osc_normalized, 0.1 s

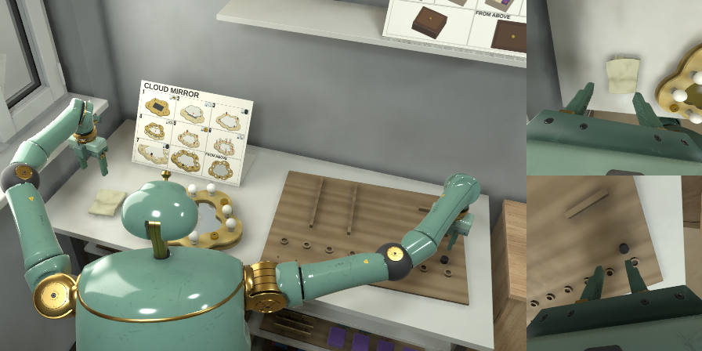R 353 -769 90, 0 1 -100, -51 -86 0, 38. L 675 269 141, 0 -1 -100, -46 -89 0, 70. Base. Camera -585 -162 1163, 76 -7 -65, -7 -100 2

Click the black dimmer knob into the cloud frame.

[-0.004, -0.039, -0.031, 0.000, 0.000, 0.000, 0.30, 0.000, 0.000, 0.000, 0.000, 0.000, 0.000, -0.27, 0.000, 0.000, 0.000]
